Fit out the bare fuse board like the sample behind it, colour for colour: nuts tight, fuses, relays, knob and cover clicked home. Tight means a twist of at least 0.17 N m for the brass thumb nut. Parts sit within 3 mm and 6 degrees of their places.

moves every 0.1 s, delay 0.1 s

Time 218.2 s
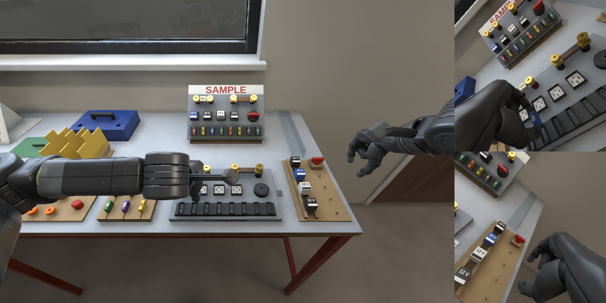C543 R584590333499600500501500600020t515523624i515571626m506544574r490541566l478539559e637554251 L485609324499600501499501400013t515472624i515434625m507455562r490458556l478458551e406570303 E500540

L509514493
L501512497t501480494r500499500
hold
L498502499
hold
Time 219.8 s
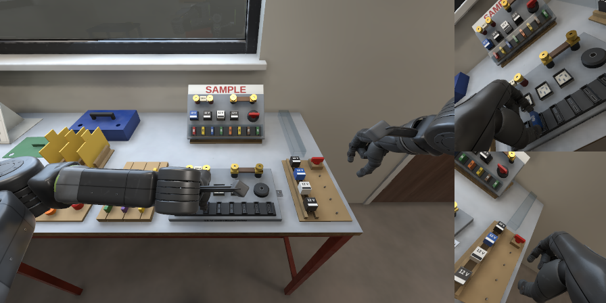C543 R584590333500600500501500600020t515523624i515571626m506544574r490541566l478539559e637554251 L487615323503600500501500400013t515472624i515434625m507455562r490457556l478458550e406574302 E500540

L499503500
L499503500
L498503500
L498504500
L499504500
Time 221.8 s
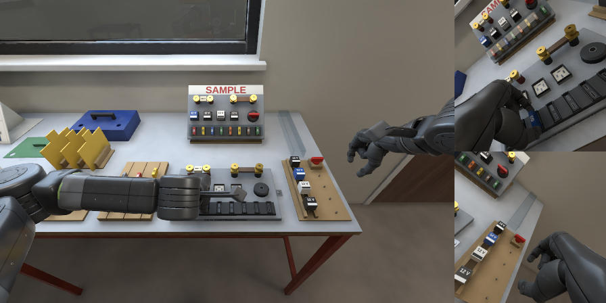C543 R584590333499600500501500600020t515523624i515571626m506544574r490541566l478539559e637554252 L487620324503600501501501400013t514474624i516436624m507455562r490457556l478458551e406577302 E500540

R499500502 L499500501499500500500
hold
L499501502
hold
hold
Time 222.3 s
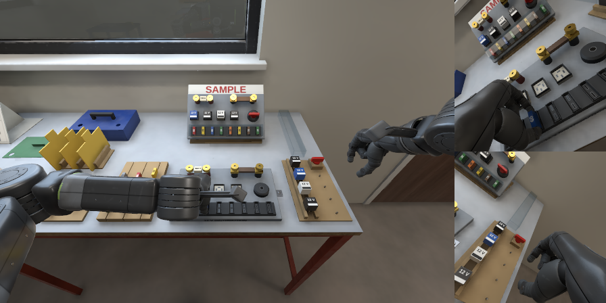C543 R584590333499600500501500600020t515523624i515571626m506544574r490541566l478539559e637554251 L487619323503600500501500400014t514474624i516437624m507455562r490457556l478458551e406577301 E500540

hold
L498501501t503474492i503521492
L498499501t501494499i501505499
L497490502t500501500i500499500
L494480504t500501500i500499500
L482475512t500501500i500498500
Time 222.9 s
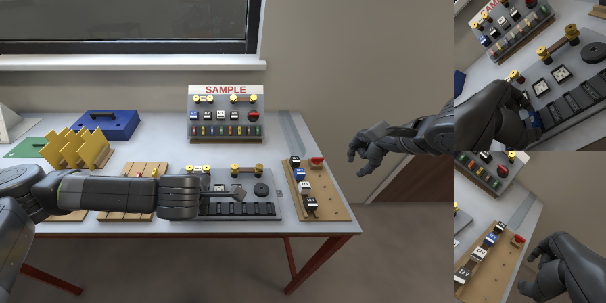C543 R584590333499600500501500600020t515523624i515571626m506544574r490541566l478539559e637554251 L486618324503600500501500400017t514477625i516436625m507455562r490457556l478458551e405575301 E500540

L467478521500500501500t500500499i500497500
L457486529t500504499i500494500m500501504r500502503l501502502
L454492533500500501500t500502500i499496501m500502507r500503504l500501503e464486475
L453497533500500501500i499497501m500501508r500502507l501502505
L451499532t500499500m500501507l500501503
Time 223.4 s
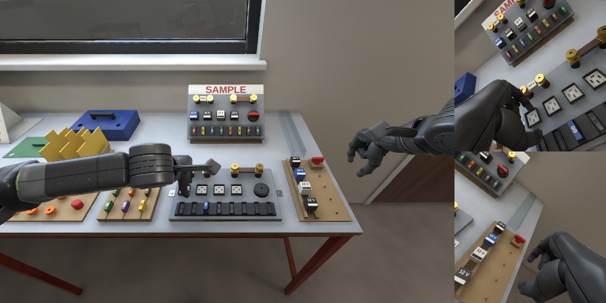C543 R584590333500600500501500600020t515523624i515571626m506544574r490541566l478539559e637554251 L470610336502600500501500400021t514480624i516430625m507456568r490459560l478459554e391569291 E500540

L453499531501501501500i500499500m500500505r500500504
L454500530t501499500m500500502l500500502
L455500530500501501500m500500502r500500502
L456501527500500501500
L467507519l500500502
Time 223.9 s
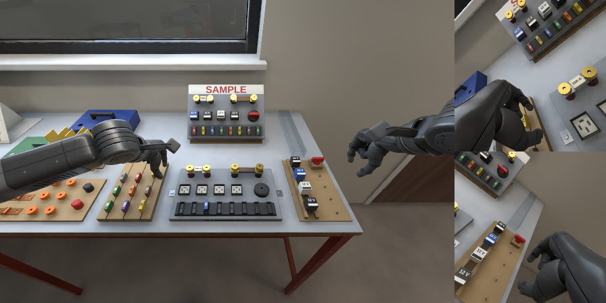C543 R584590333500600500501500600020t515523624i515571626m506544574r490541566l478539559e637554251 L448611351500600500499500400021t515478624i515429626m507457574r490460565l478460558e381567281 E500540

L480513510e494500492
L492514502l501500501
L498509499
L500505498
hold
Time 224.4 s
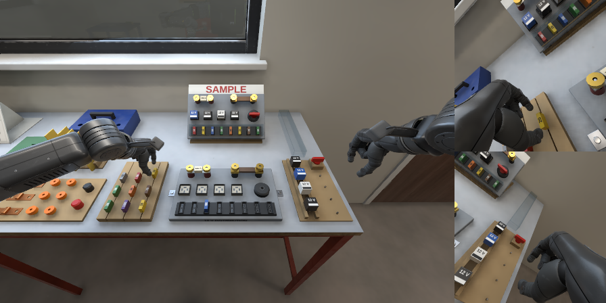C543 R584590333500600500501500600020t515523624i515571626m506544574r490541566l478539559e637554251 L441615354500600500500500400020t515478624i515429626m507457574r490460566l479460559e380567279 E500540

hold
hold
L501503499500502500500
L502507499500503500500
L502510499
L501510500
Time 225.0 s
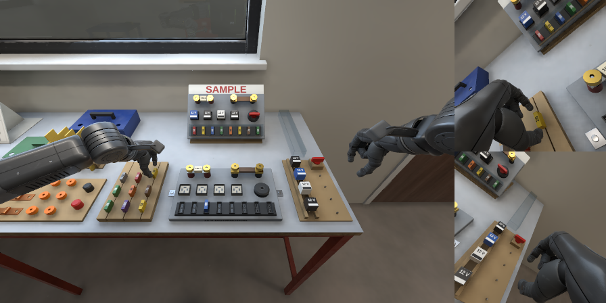C543 R584590333500600500501500600020t515523624i515571626m506544574r490541566l478539559e637554251 L441618354500600500497500400020t515478624i515429626m507457574r490460566l479460559e380568279 E500540

L501507500
L500503500
hold
hold
Lt500495500i500505500
hold
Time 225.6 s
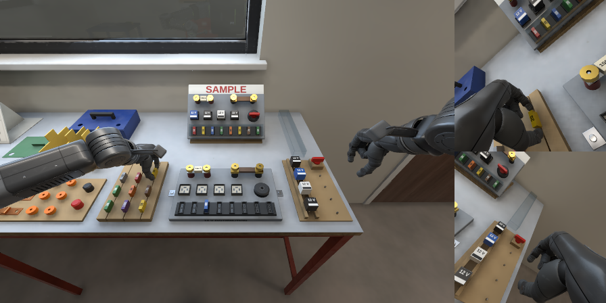C543 R584590333500600500501500600020t515523624i515571626m506544574r490541566l478539559e637554251 L442620354500600500497500400019t515477625i516430626m507457574r490460566l479460559e380569279 E500540

Lt500495500i500505500
Lt500498500
Lt500493498i500508498m500500499
Lt501486496i502515496m500500497r500500497l500500498
L500495499t502480494i503520493
L500488499m500500497r500500497l500500497
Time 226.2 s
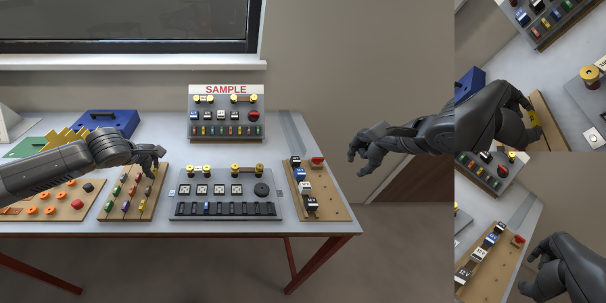C543 R584590333500600500501500600020t515523624i515571626m506544574r490541566l478539559e637554251 L442620354500600500497500400013t515473624i515434625m507457572r490460564l479460558e380569279 E500540

L501477498t502480494i503520493m500500497r500500497
L504467495m500500497r500500497l501499498
L514468487m500500497r500500497l501499498
L528479475
L540492465500499500500i502519494m500500497r500499497l500500498e510498514
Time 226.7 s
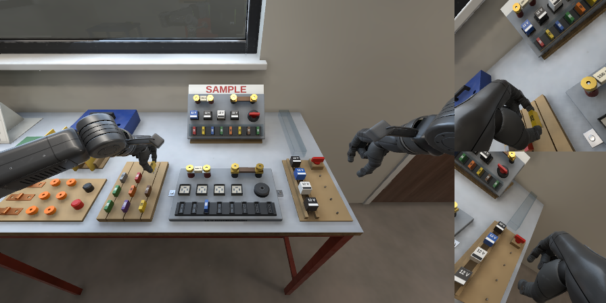C543 R584590333500600500501500600020t515523624i515571626m506544574r490541566l478539559e638554251 L445608351500600500497500400012t515473624i516435625m507457568r490460560l479459555e380566280 E500540

L545498461e515500519
L546499461m500500497l500500498
L547500461r499499498l500499498
L545500462499499500500
L542501464t501480494m500499499
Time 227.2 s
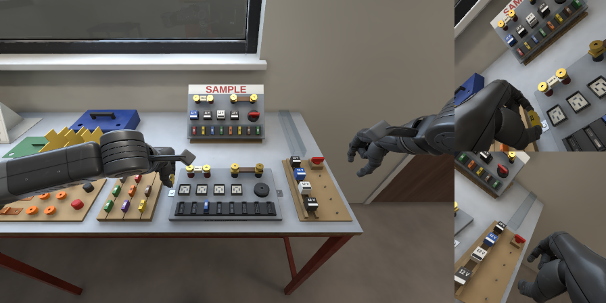C543 R584590333500600500501500600020t515523624i515571626m506544574r490541566l478539559e637554251 L467608333500600501498501400012t515473624i515434625m507457564r490458557l479459552e390567291 E500540

L533505471r500498499
L519513482
L507516492m500499499
L500515498e502506499
L499509500e500502499
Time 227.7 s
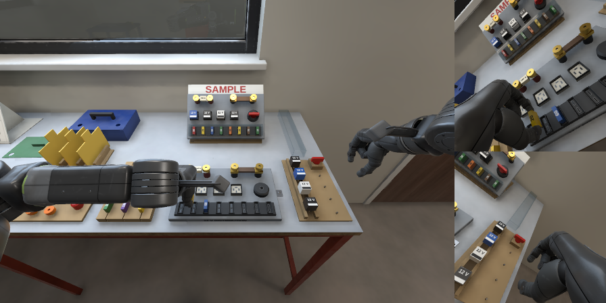C543 R584590333499600500501500600020t515523624i515571626m506544574r490541566l478539559e637554251 L478612323500600500499500400013t515473624i515434625m507455563r490457556l478458551e398572297 E500540

hold
hold
hold
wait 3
L498500500
hold
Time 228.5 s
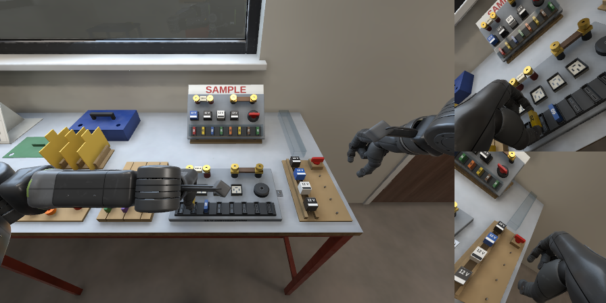C543 R584590333499600500501500600020t515523624i515571626m506544574r490541566l478539559e637554251 L478614323500600500499500400013t515473624i515434625m507455563r490457556l478458551e398572297 E500540

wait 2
L499499499
L499500498
L500500497
L500502497
L500503498
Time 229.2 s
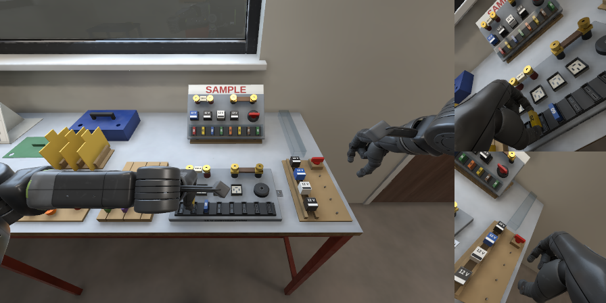C543 R584590333499600500501500600020t515523624i515571626m506544574r490541566l478539559e637554251 L478615323500600500499500400013t515473624i515434625m507455563r490457556l478458551e398572297 E500540

L499503499
L499503500
L499503500
L499504499
L499504499
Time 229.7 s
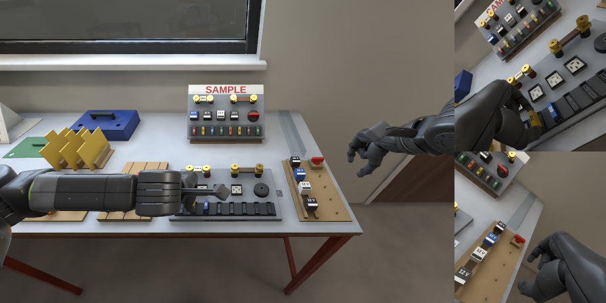C543 R584590333499600500501500600020t515523624i515571626m506544574r490541566l478539559e637554251 L478616323500600500499500400013t515473624i515434625m507455563r490457556l478458551e398573297 E500540

L499505499
L499504499
hold
hold
L499502499t502477492i504524491
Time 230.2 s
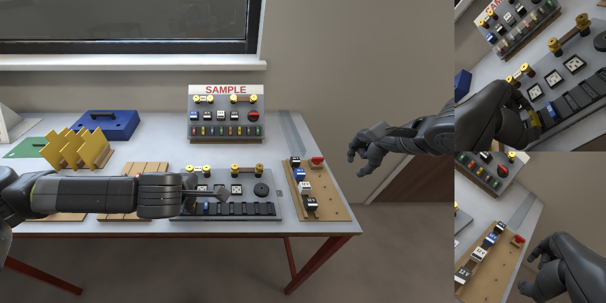C543 R584590333499600500501500600020t515523624i515571626m506544574r490541566l478539559e637554251 L478617323500600500499500400013t515473624i515434625m507455563r490457556l478458551e398574297 E500540

L499504499t503467486i506533485
L499506498t504465485i507534484
L499508498i507535484
L499509499
L499510499
L499510500
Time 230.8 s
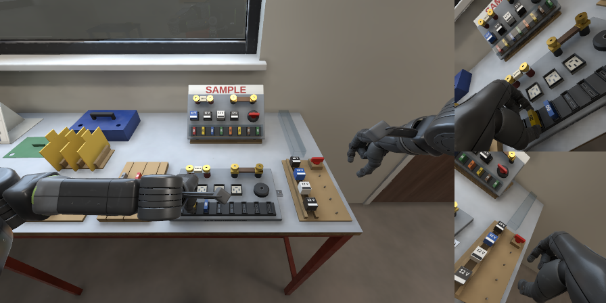C543 R584590333499600500501500600020t515523624i515571626m506544574r490541566l478539559e637554252 L478619323500600501499501400012t515471624i515434625m507455563r490457556l478458551e398575297 E500540

L499510500
L499513500
L498515499
L499500501500500500500
L499500500499500500500
